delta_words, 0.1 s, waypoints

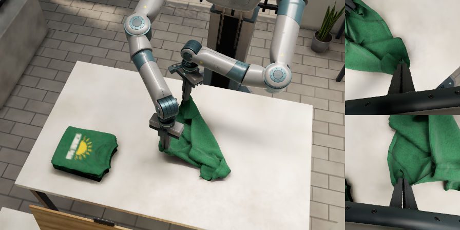R -21 1318 717, -3 100 -5, 90 0 -44, 4. L 64 1295 948, -6 99 -14, -59 8 80, 2. Base. Camera 1405, 0 84 55, 100 0 0

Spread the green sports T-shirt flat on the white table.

R left 15 up 10 near 6 tipnear 2 cw 3 tipleft 1 close 2 L right 22 up 15 away 15 tipaway 2 ccw 2 tipright 2 open 2
